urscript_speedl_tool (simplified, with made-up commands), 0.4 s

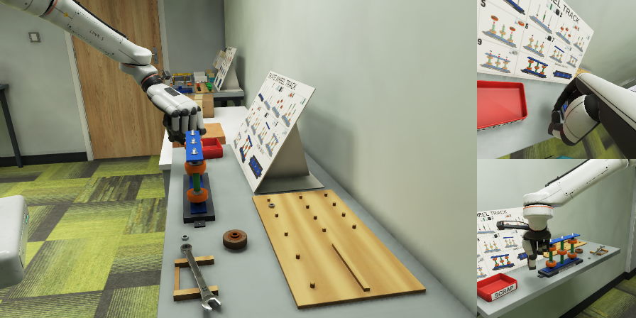R -164 318 976, 5 100 -4, 88 -6 -47, 0, tips 24 51 155, 26 78 157, 9 64 91, -15 60 82, -31 58 74. Base. Camera 1192, -1 35 94, 100 2 0

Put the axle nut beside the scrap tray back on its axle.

speedl(in_tool([-0.071, 0.079, -0.134, 0.01, 0.04, -0.88]), a=5)
rq_move(255)
set_thumb([0.000, 0.000, 0.000])
set_index([0.000, 0.000, 0.000])
set_middle([0.000, 0.000, 0.000])
set_ring([0.000, 0.000, 0.000])
set_little([0.000, 0.000, 0.000])
set_base([0.000, 0.000, 0.000])
